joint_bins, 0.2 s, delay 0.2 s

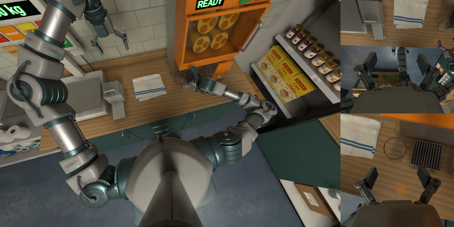R joints 40 68 -43 133 -133 68 -136, 481 -265 145, 66 17 -73, 26 -97 0, 96. L joints 120 16 -84 60 -71 115 -130, 528 97 448, 1 0 -100, 0 -100 0, 96. Torso joints 411. Base. Head -16 69. Camera 50 -18 808, 35 -10 -93, -27 -96 0

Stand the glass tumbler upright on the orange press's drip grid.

121 113 123 110 106 110 127 255 128 128 128 128 128 128 128 255 128 128 128 128 128 128
